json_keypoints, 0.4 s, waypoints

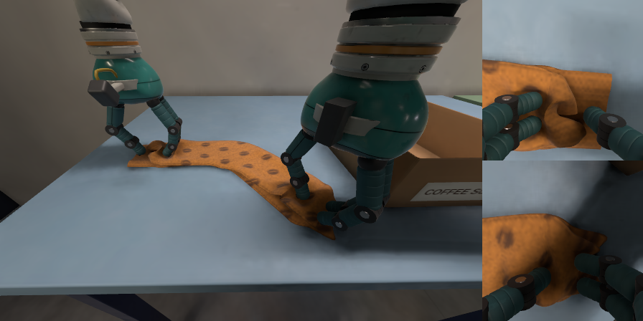R 338 -63 22, -1 0 -100, -68 -73 0, 20, tips 0 -19 144, 12 18 145, -12 20 145. L 424 218 23, 0 0 -100, -26 97 0, 35, tips 0 27 145, 12 -25 146, -12 -26 147. Base. Head 9 37. Camera 190 13 189, 79 12 -61, 15 -99 0
{"right": {"points": [338.8, -63.4, 142.1, 351.9, -48.3, 22.1, 324.5, -77.7, 22.1], "thumb": [0.0, -18.5, 143.7], "index": [11.5, 18.1, 145.1], "middle": [-11.5, 19.5, 145.3]}, "left": {"points": [424.6, 218.6, 142.5, 417.0, 245.0, 22.5, 431.2, 191.8, 22.6], "thumb": [0.0, 26.6, 145.3], "index": [11.5, -25.4, 146.3], "middle": [-11.5, -25.8, 146.6]}, "base": [0.0, 0.0, 0.000], "head": [0.150, 0.650]}

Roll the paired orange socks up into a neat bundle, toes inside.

{"right": {"points": [339.4, -66.0, 186.7, 352.7, -48.4, 66.7, 324.4, -82.8, 66.7], "thumb": [0.0, -22.6, 145.0], "index": [11.5, 21.1, 146.4], "middle": [-11.5, 22.0, 146.7]}, "left": {"points": [426.0, 207.2, 182.5, 420.1, 234.9, 62.5, 431.0, 179.1, 62.5], "thumb": [0.0, 27.6, 145.3], "index": [11.5, -26.4, 146.3], "middle": [-11.5, -26.1, 146.8]}, "base": [0.2, -0.2, 0.000]}
